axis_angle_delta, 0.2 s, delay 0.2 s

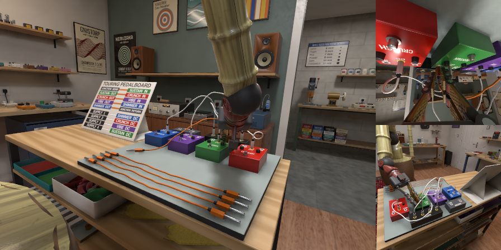R 750 46 87, 76 39 -52, -46 89 0, 12. Camera 120 -207 253, 81 55 -20, 57 -82 4

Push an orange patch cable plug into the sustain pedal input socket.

position: -0.1 0.0 0.1; rotation: -0.86 0.50 -0.10 0.1; gripper: 2.7
